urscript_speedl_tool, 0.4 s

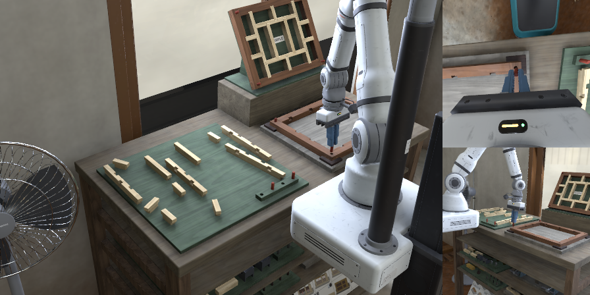R 379 904 1440, 9 99 -11, -78 0 -63, 9. Camera 996, 1 54 84, 100 -1 0

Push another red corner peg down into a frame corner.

speedl(in_tool([0.001, 0.000, 0.006, 0.00, 0.01, 0.00]), a=5)
rq_move(255)
